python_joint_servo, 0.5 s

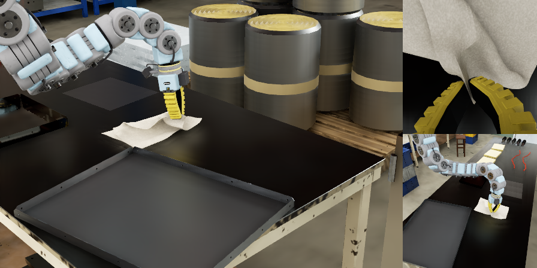R joints 15 8 -29 24 -68 -38 37, 626 8 59, 3 -14 -99, 86 51 -5, 0. Torso joints 289. Camera -415 -1233 729, 61 67 -41, 73 -68 -2
arm.servo_j([0.267, 0.145, -0.507, 0.412, -1.180, -0.655, 0.640])
arm.gripper.move(0.000)
torso.move(0.289)

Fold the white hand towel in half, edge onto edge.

arm.servo_j([0.181, 0.177, -0.480, 0.363, -1.242, -0.642, 0.517])
